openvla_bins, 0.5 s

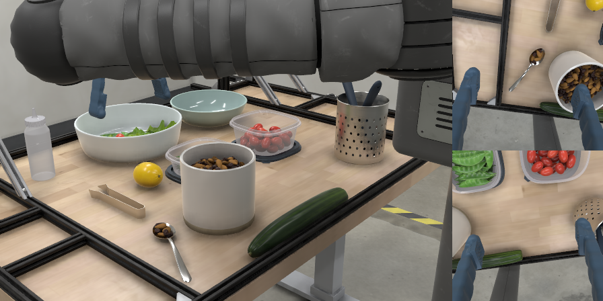R 133 -196 1243, 1 93 38, 68 -29 68, 124. L -162 -85 958, 1 93 38, 69 -28 67, 124. Camera 549, -1 -93 -38

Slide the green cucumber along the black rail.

137 150 104 128 81 109 236 128 128 128 128 128 128 255
